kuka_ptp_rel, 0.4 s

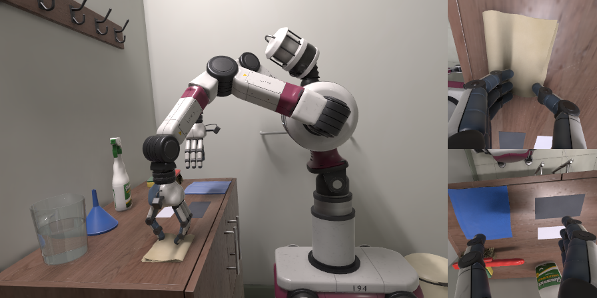R joints 145 -10 42 81 -26 -60 -39, 540 55 153, 0 0 -100, 0 100 0, 126, tips 0 -75 145, 23 74 147, 0 74 147, -23 74 147. L joints 129 -9 -42 96 58 -50 119, 543 418 21, 0 0 -100, 100 2 0, 32, tips 0 26 145, 23 -23 147, 0 -24 146, -23 -24 147. Torso joints 169. Camera 278 1098 344, 15 -98 -14, -99 -14 -7

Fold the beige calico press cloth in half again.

R: PTP_REL {A1 0.05, A2 0.01, A3 0.01, A4 0.06, A5 0.00, A6 0.02, A7 0.02}
L: PTP_REL {A1 2.15, A2 0.39, A3 0.79, A4 5.16, A5 0.95, A6 2.65, A7 -3.85}
